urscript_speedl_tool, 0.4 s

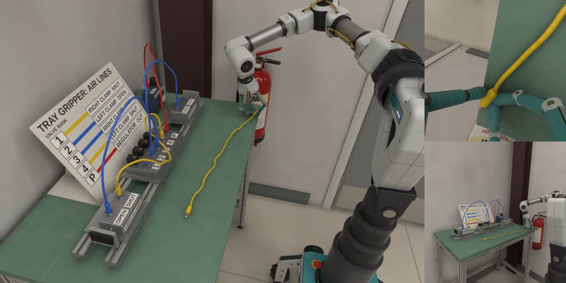R 185 730 1130, 25 92 29, -85 7 52, 8, tips 0 -19 199, 1 3 198, -9 4 200. Camera 740, 1 62 78, 100 -1 0

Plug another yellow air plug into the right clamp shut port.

speedl(in_tool([0.000, 0.000, 0.000, 0.00, -0.01, -0.01]), a=5)
rq_move(193)
set_thumb([0.000, 0.075, -0.032])
set_index([-0.082, -0.046, -0.055])
set_middle([0.088, -0.052, -0.057])
